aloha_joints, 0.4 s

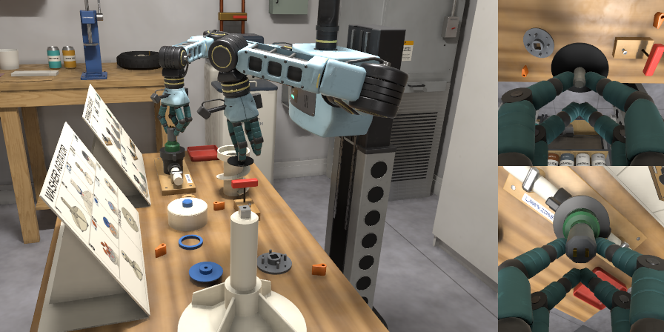R joints 101 38 -98 98 -81 88 -69, 478 -132 154, -1 0 -100, 62 -78 -1, 21, tips 19 -18 130, 19 19 130, -19 4 131, -19 -6 130. L joints 126 72 -111 112 -67 108 -49, 372 319 230, -21 0 -98, 0 -100 0, 6, tips 19 9 130, 19 -13 130, -19 -7 130, -19 4 130. Torso joints 629. Base. Camera 636 1230 568, -26 -89 -37, -96 27 2
[2.203, 1.249, -1.937, 1.955, -1.169, 1.877, -0.850, 0.05, 0.019, 0.009, 0.130, 0.019, -0.013, 0.130, -0.019, -0.007, 0.130, -0.019, 0.004, 0.130, 1.771, 0.659, -1.702, 1.714, -1.409, 1.539, -1.198, 0.18, 0.019, -0.018, 0.130, 0.019, 0.019, 0.130, -0.019, 0.004, 0.131, -0.019, -0.006, 0.130, 0.629, 0.000, 0.000, 0.000]

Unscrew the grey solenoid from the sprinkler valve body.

[2.203, 1.250, -1.937, 1.954, -1.169, 1.877, -0.851, 0.00, 0.019, -0.003, 0.125, 0.019, 0.008, 0.120, -0.019, 0.013, 0.119, -0.019, -0.016, 0.118, 1.755, 0.658, -1.680, 1.689, -1.421, 1.553, -1.559, 0.05, 0.019, 0.006, 0.119, 0.021, -0.019, 0.106, -0.019, -0.031, 0.103, -0.019, 0.028, 0.104, 0.629, 0.000, 0.000, 0.000]
